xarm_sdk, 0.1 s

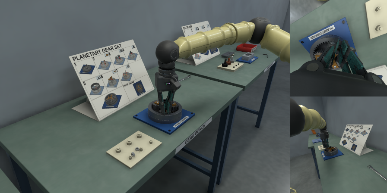R 703 -66 81, 0 -1 -100, 70 71 -1, 12. Base. Camera 292 634 530, 53 -72 -44, -81 -59 0
arm.set_servo_cartesian([703.1, -65.7, 81.3, -179.6, 0.2, 135.5])
arm.set_gripper_position(90)
base.move(0.0, 0.0, 0.0)

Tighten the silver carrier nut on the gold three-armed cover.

arm.set_servo_cartesian([710.3, -60.2, 81.1, -180.1, 0.2, 109.7])
arm.set_gripper_position(1)
